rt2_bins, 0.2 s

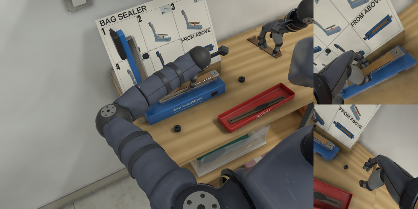R 512 -305 172, 0 0 -100, 100 1 0, 37, tips 15 21 125, 23 73 126, 7 73 125, -10 40 66, -22 39 59. L 582 -14 92, 0 0 -100, -100 -2 0, 27, tips 15 -24 124, 23 -66 125, 6 -67 125, -10 -43 58, -21 -42 52. Base. Camera -74 310 810, 64 -19 -74, -41 -90 -12

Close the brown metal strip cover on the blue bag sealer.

0 128 128 128 128 128 128 157 128 128 128 128 128 128 128 128 128 128 128 128 128 128 128 128 128 126 128 128 128 223 128 128 128 128 128 128 128 128 128 128 128 128 128 128 128 128 128 128
